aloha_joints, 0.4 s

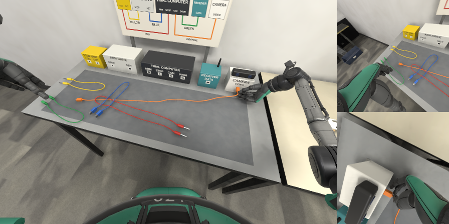R joints 38 37 -7 60 63 -78 101, 608 -376 52, 49 79 -36, -5 -39 -92, 8, tips 6 53 118, 25 81 128, 5 71 127, -10 40 67, -21 39 61. L joints 85 99 -73 124 -105 75 -102, 416 404 240, 4 -33 -94, -69 -70 21, 96, tips 15 12 123, 21 -106 124, 4 -106 125, -13 -107 122, -28 -104 102. Torso joints 281. Base. Head 0 49. Camera 114 0 526, 59 0 -80, 0 -100 0
[1.485, 1.732, -1.281, 2.157, -1.830, 1.310, -1.774, 1.00, 0.015, 0.012, 0.123, 0.021, -0.106, 0.124, 0.004, -0.106, 0.125, -0.013, -0.107, 0.122, -0.028, -0.104, 0.102, 0.657, 0.641, -0.121, 1.039, 1.100, -1.357, 1.761, 0.08, 0.006, 0.053, 0.118, 0.025, 0.081, 0.128, 0.005, 0.071, 0.127, -0.010, 0.040, 0.067, -0.021, 0.039, 0.061, 0.281, 0.000, 0.000, 0.000, -0.001, 0.848]

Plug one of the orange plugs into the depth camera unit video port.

[1.484, 1.724, -1.281, 2.152, -1.832, 1.312, -1.773, 1.00, 0.015, 0.012, 0.123, 0.021, -0.106, 0.124, 0.004, -0.106, 0.125, -0.013, -0.107, 0.122, -0.028, -0.104, 0.102, 0.669, 0.637, -0.126, 1.020, 1.098, -1.356, 1.753, 0.18, 0.030, 0.047, 0.120, 0.025, 0.080, 0.128, 0.005, 0.081, 0.127, -0.010, 0.040, 0.067, -0.021, 0.038, 0.061, 0.281, 0.000, 0.000, 0.000, -0.002, 0.847]
